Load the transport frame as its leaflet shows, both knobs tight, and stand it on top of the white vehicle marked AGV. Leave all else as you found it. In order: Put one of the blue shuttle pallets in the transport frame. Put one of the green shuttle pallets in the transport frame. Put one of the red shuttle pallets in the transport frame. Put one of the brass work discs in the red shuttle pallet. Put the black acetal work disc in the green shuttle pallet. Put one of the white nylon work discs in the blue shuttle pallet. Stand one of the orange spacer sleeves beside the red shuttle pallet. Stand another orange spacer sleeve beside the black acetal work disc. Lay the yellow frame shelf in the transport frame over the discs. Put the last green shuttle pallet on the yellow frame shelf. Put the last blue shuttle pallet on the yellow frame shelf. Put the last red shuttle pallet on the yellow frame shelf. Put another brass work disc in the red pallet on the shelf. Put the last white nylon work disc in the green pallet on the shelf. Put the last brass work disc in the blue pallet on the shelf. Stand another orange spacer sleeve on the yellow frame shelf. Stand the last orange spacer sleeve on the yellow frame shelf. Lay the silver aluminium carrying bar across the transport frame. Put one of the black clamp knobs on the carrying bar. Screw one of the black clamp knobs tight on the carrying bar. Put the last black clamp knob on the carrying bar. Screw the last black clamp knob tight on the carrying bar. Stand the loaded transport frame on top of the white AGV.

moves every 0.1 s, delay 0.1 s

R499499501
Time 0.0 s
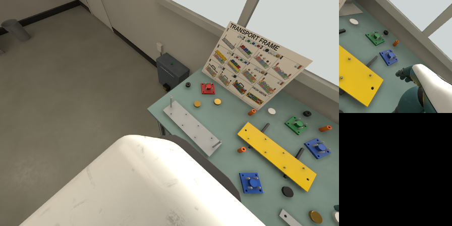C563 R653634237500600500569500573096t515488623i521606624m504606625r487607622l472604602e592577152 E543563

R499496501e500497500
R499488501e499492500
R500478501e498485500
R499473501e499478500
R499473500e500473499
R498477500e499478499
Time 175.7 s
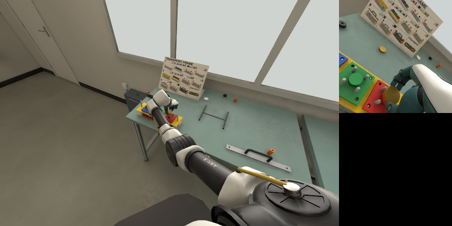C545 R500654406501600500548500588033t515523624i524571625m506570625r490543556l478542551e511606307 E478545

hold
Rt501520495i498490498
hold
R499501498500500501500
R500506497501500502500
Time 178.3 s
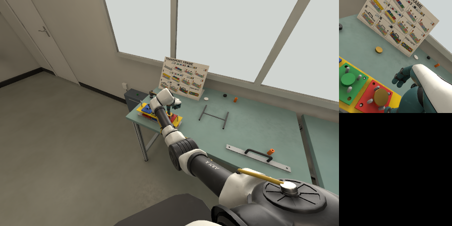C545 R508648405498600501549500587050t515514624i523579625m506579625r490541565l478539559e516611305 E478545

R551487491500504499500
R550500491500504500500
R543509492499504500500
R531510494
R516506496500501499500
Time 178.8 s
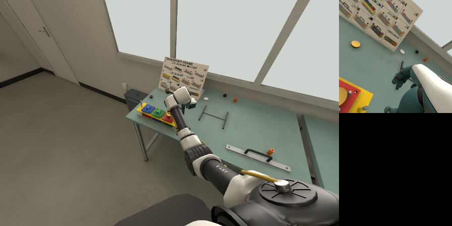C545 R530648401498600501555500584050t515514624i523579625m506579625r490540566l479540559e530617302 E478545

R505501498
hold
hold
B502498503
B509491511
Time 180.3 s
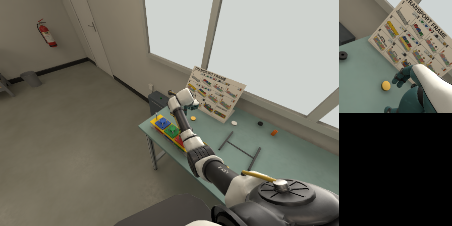C545 R531649400499600501555500583050t515514624i523579625m506579625r490540566l479540559e530617298 E478545

B514485517
hold
hold
hold
hold
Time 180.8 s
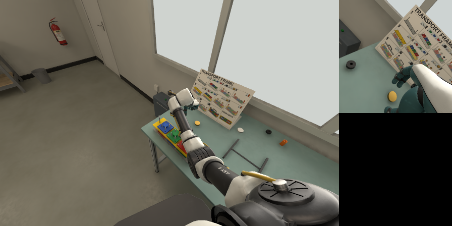C545 R531648401499600501555499583050t515514624i523579625m506579625r490540566l479540559e531618302 E478545

hold
hold
hold
hold
hold
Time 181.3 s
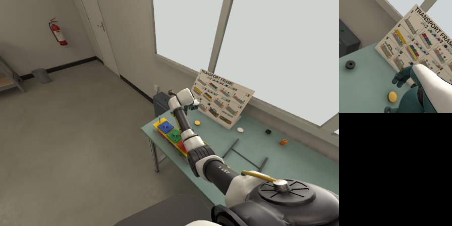C545 R532649401499600501555500583050t515514624i523579625m506579625r490540566l479540559e531618302 E478545

hold
R506491498
R516485497500501500500
R533484494500503500500
R546490492500504500500
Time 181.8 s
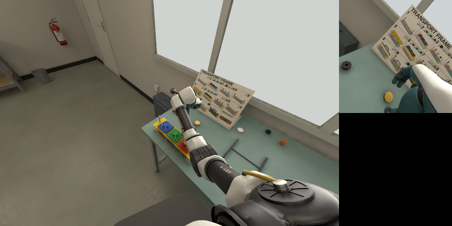C545 R538645400499600501557499583050t515514624i523579625m506579625r490540566l479540559e537618302 E478545

R556494490500504500500
R559496490500504500500
R560497490500505500500
R558498490500505500500
R558498490499505499500
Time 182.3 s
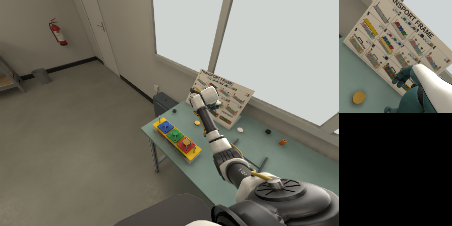C545 R568644396499600501563500578050t515514624i523579625m506579625r490540566l479540559e561618299 E478545

R560498490499504499500
R559498490500504500500
R560498489500505500500
R560497489500505500500
R558498490500505500500
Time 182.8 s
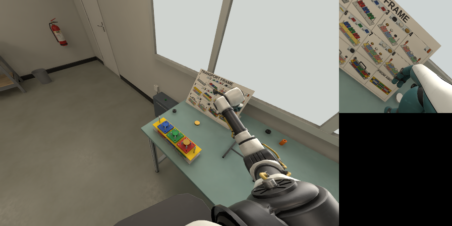C545 R598644392499600500569500572050t515514624i523579625m506579625r490540566l479540559e585609293 E478545

R558502491500505499500
R556509491500504499500
R545525492500503500500
R532540494500503500500
R515551496
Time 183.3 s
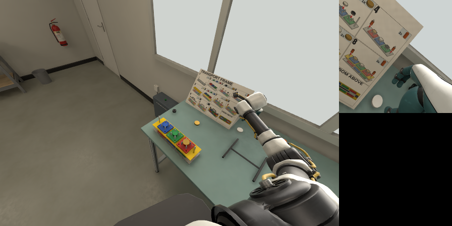C545 R624654388499600500574501568050t515514624i523579625m506579625r490540566l479540559e593603290 E478545

R504552498
R497544499
R496533500
R497517500
hold
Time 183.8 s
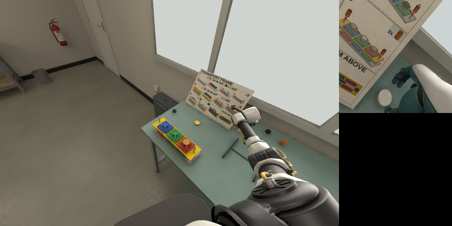C545 R625674388499600500574501567050t515514624i523579625m506579625r490540566l479540559e583609295 E478545

hold
R498498498
hold
R498503498
R498513499
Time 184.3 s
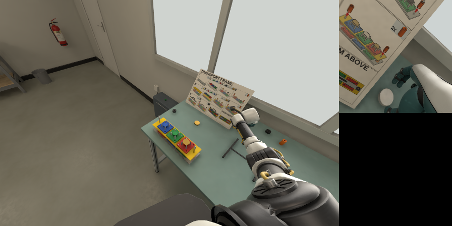C545 R625674388500600500574500567050t515514624i523579625m506579625r490540566l479540559e582609295 E478545

R498518499
R498515499
R498508499
hold
hold
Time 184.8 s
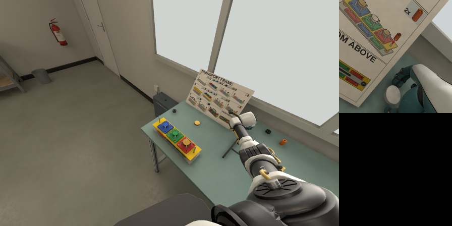C545 R625681388500600500574500567050t515514624i523579625m506579625r490540566l479540559e577609299 E478545

R499498497
hold
R499498498500500499500t500506500i500494500m500495500
Rt501503500i500499500m500499500
Rt501513498i500494499m500495499r500500498l500500499
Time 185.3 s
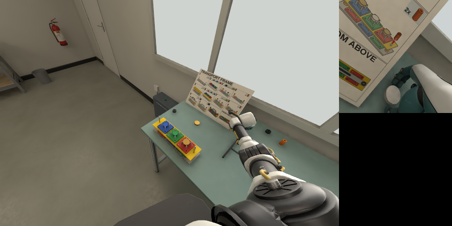C545 R625681388500600500574500567044t515517624i523576625m506576625r490540566l479540559e577609299 E478545

Rt502525494i499489498m500489497r500500497l500500497
R499496498t503532491i499484497m499485496r500500497
R499489498i499485497m499486496r500500497
R497482497t503526492i499484497m500485496r500500497l501501498
R488479492t503527491i498484497m500485496r500500497l501501498
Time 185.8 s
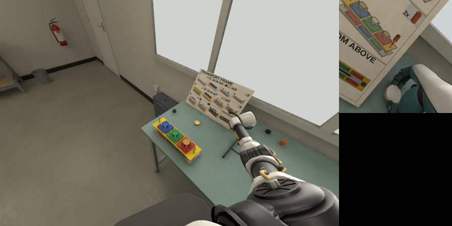C545 R625678388501600500574500567032t515526623i524572625m506572624r490540562l479540556e579610296 E478545

R477481485500501500500t503528490r500500497l500501498
R465485478r500500497l500500498
R455487473500502501500t503527491i499486497m500487496l500500498
R449488473500503501500t502526491m500488496r500501498l500501498
R448487477500503501500t502524492i499487497
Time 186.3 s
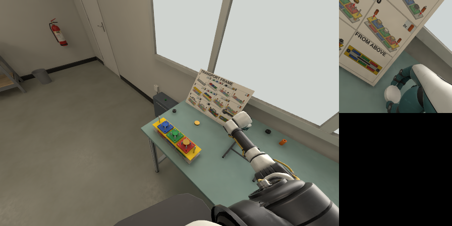C545 R607671378501600501576499565032t515525624i524572625m506572625r490540558l479541552e588615280 E478545

R447486487500503500500t502523493i498488497m500489497l500501499
R448485498499503500500t502522493r499501499
R454485508499503500500t502522494i498489497m500490497l500500499
R463488511499503501500t502521494r500501499
R477492508r500502499
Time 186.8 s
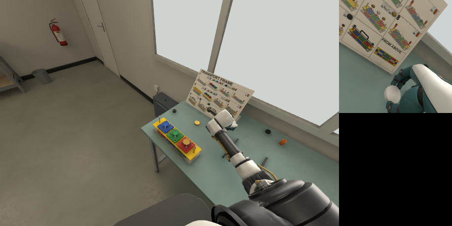C545 R584665377500600500579499561032t515525624i524572625m506572625r490541556l478542551e575623281 E478545

hold
Rt502523493m500489497
R500499499
Rt503524492i499487497m500488496
B500500503
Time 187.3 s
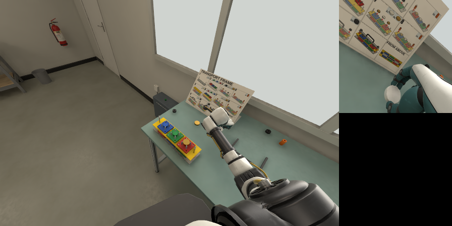C545 R581664377500600500580500560032t515525624i524572625m506572625r490543556l478542551e572623282 E478545

B499503514
B496507532
B494511547
B493512554
B494512550
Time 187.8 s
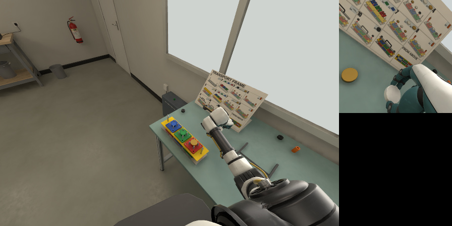C545 R581664377500600500580500560032t516525624i524572625m507572625r490543556l478542551e572623281 E478545

B496508536
hold
hold
hold
hold
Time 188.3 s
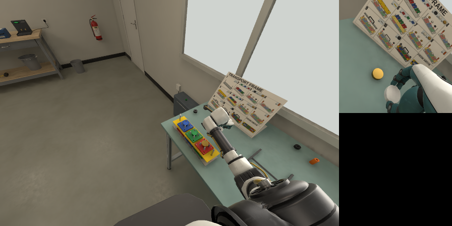C545 R582665378500600500580500560032t516525624i524572625m507572625r490543556l478542551e573623282 E478545

hold
hold
hold
hold
hold
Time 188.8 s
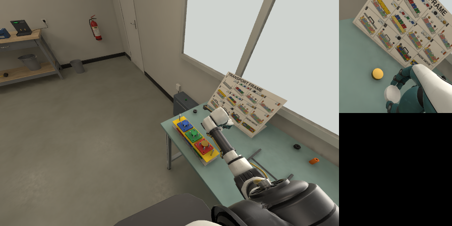C545 R581664377500600500580500560032t516525624i524572625m507572625r490543556l478542551e573623282 E478545

hold
R498497499
R491489497
R481479495500501500500
R469467492500502500500
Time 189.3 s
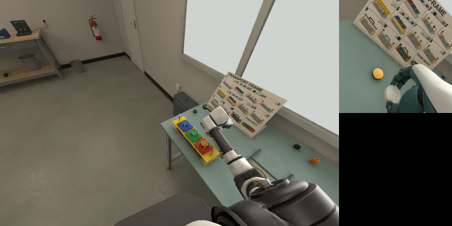C545 R578661376500600500580500560032t516525624i524572625m507572625r490543556l478542551e571624282 E478545

R459463490500503500500
R448471487500503500500
R440484486500503500500
R438499485499504500500
R442508486499504500500
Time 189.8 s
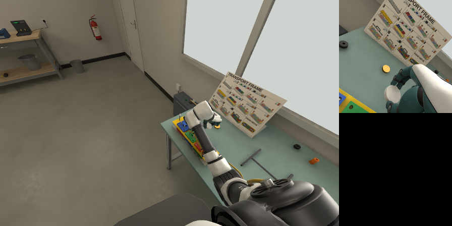C545 R553650370500600501583500555032t516525624i524572625m507572625r490543556l478542551e548630282 E478545

R454511488
R468509492500501500500
R483505495500501500500
hold
hold
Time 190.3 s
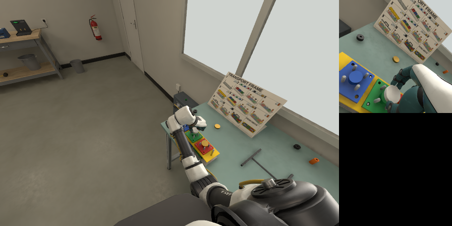C545 R539654367500600500585500553032t516525624i524572625m507572625r490543556l478542551e533631279 E478545

hold
hold
R499504499
R499509499
R499510499
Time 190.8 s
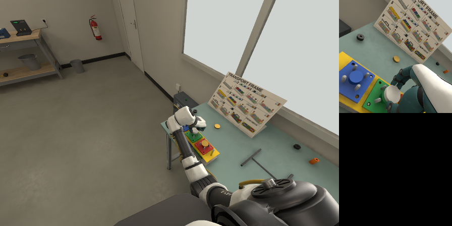C545 R539657367500600500585500553032t516525624i524572625m507572625r490543556l478542551e534631278 E478545

R500507499
R500506499
R500506498
hold
R499500499
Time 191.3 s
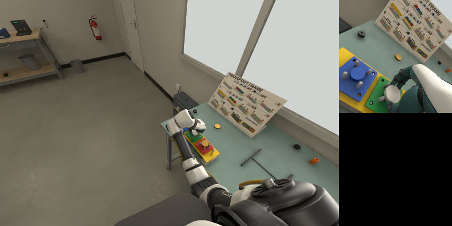C545 R539660367500600500585500553032t516525624i524572625m507572625r490543556l478542551e534632277 E478545

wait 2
Rt502512497i499494499m500494498
Rt500501500i500499500m500499500
Rt500498500i500502500m500502500
Rt500496500i500504500m500504500
Rt500491500i500508500m500508500r500499502l500499501
Rt500491500m500508500r500497503l501497503
R499498499500500499500t499494500i500503500m500503500r500499505l501498505
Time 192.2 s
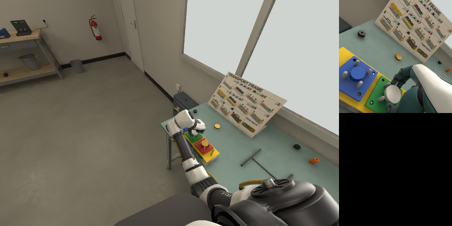C545 R539660367500600500585500553046t516518624i524578625m507579625r490542557l478541551e534632277 E478545

Rr500499503
R499494499i499499500r500500502l500500502
R500487499r500501504l500501503
R508481505r500500504
R522478513l500500503
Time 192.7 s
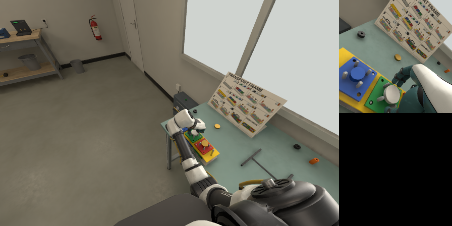C545 R539657367501600500585500553051t515514624i524580625m507580625r490541563l478540557e534631279 E478545

R537480522
R548483528r500499501
R553488531r500499501
R555493533l501500501
R551506530r500500501
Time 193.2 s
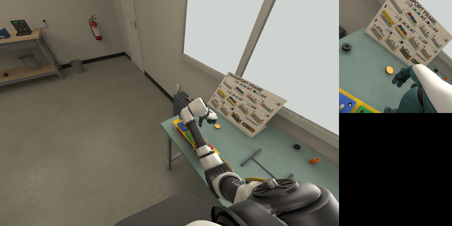C545 R560650380500600499585500553051t515514624i523579625m507580625r490540565l478539559e554624292 E478545

R547522527501500500500
R541536523
R534544520
R527542516
R521535511
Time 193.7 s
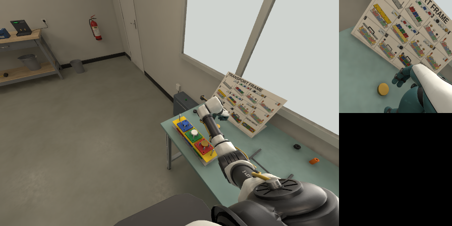C545 R582666393500600499585501553051t515514624i523579625m507580625r490540566l479539560e559617300 E478545

R512521506
R504509502
hold
hold
R499499498
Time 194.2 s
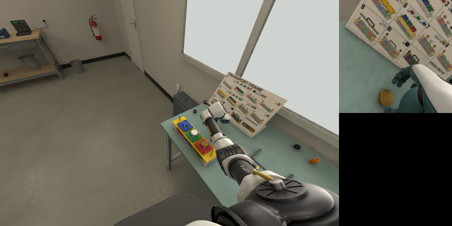C545 R587674396500600500585500553051t515514624i523579625m507580625r490540566l479539560e558616302 E478545

R499501498
R499509499
R499517499
R499517499
R498513498
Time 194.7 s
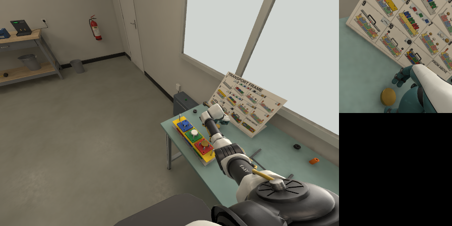C545 R587679396500600500585500553051t515514624i523579625m507580625r490540566l479539560e556615304 E478545

hold
R499500498
hold
hold
Rt500506500i500494500m500495500
Rt500512500i500488500m500489500
